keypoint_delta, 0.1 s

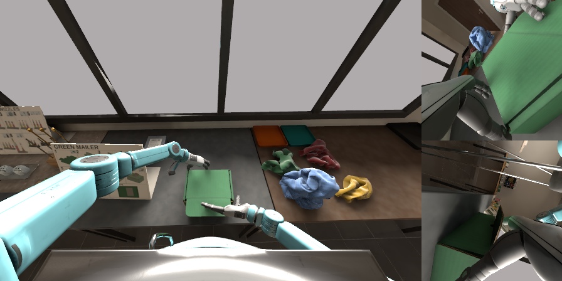R 59 664 236, -35 42 84, -94 -15 -32, 96, tips 40 -31 113, 25 134 107, 4 153 102. L -72 682 397, -1 98 17, -100 0 -8, 83, tips 15 3 125, 21 -96 126, 4 -96 125. Base. Head 0 49. Camera 1599, 0 75 66, 100 0 0

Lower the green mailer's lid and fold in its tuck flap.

R499476501501522488501515492t499499499i501501499 L500500500505500500496500499t500500500i500500500m500500500 B500500500
